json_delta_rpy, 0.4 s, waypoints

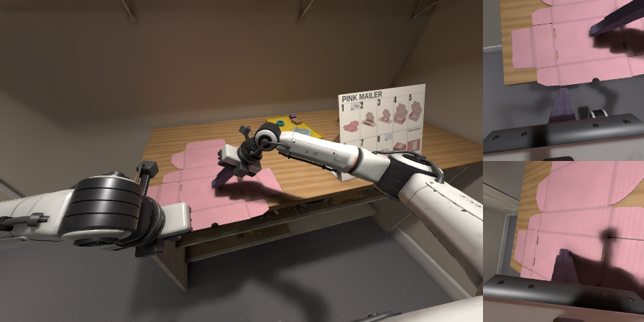R 540 -27 837, 23 57 -79, 0 -81 -59, 0. L 373 92 862, 34 -2 -94, -1 -100 2, 0. Base. Head -14 40. Camera 150 -21 1260, 74 -19 -64, -25 -97 0

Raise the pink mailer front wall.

{"right": {"position": {"x": -5.3, "y": 2.6, "z": -16.8}, "rotation": {"roll": -0.9, "pitch": 1.4, "yaw": 0.4}}, "left": {"position": {"x": -27.0, "y": -37.2, "z": -47.1}, "rotation": {"roll": 1.2, "pitch": -2.4, "yaw": 0.0}}}
